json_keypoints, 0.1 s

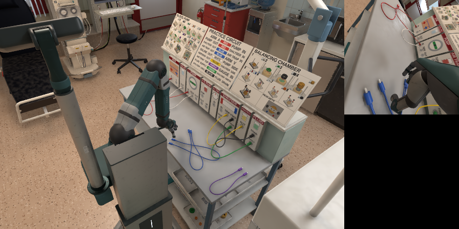R 231 -406 907, -24 -27 -93, 76 -65 0, 39, tips 15 10 116, 15 84 116, 6 44 74. Base. Camera -676 203 1978, 65 -42 -64, -54 -84 0
{"arm": {"points": [259.5, -373.2, 1018.7, 208.6, -386.8, 906.9, 253.6, -425.6, 906.9], "thumb": [15.1, 9.6, 115.7], "index": [15.0, 84.1, 116.0], "middle": [6.0, 44.0, 74.0]}, "base": [0.0, 0.0, 0.000]}

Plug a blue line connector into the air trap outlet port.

{"arm": {"points": [258.6, -372.8, 997.7, 207.7, -386.3, 885.8, 252.9, -425.1, 885.8], "thumb": [14.7, 9.9, 115.2], "index": [15.1, 84.0, 115.7], "middle": [6.0, 44.0, 73.9]}, "base": [-0.1, 0.0, 0.000]}
